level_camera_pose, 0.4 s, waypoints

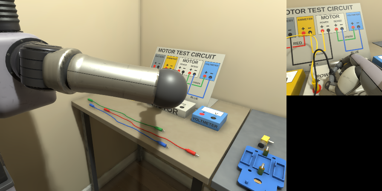R 100 332 800, -26 59 76, 95 0 33, 4, tips 14 26 90, 16 46 92, 5 38 53, -9 36 47. Base. Camera 404, 1 39 92, 100 -1 0
R525583450474559576595500533004t500500500i500500500m500500500r500500500 B500500500

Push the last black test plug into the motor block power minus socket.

R525584450474559576595500533000t500503498i501494497
